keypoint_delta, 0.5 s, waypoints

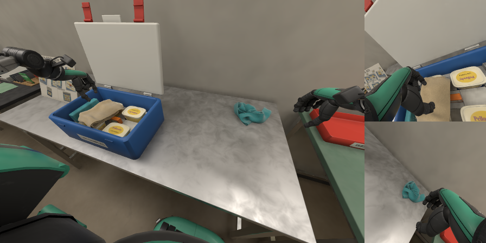R 390 282 295, 2 98 18, 8 -18 98, 47, tips 15 16 124, 21 78 125, 4 77 125, -12 78 122, -28 80 109. L -423 291 483, 8 100 4, 1 4 -100, 32, tips 15 -12 124, 15 -75 125, 6 -44 74, -10 -40 66, -21 -39 60. Base. Head 20 40. Camera 1333, -2 71 71, 100 3 0

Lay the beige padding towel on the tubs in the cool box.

R500500500t500499500i500500500r499500500 L498506525523498517496501490t500491500i500503500m500500500r500500500l501500500 B500500500
